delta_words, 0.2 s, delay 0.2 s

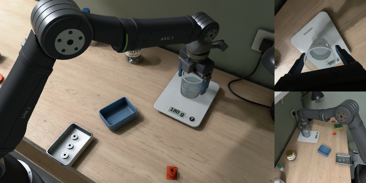R 174 684 617, 0 100 0, 59 0 -81, 96. Camera 759, -2 77 64, 100 2 0

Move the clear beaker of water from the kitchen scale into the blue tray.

R right 0 close 36
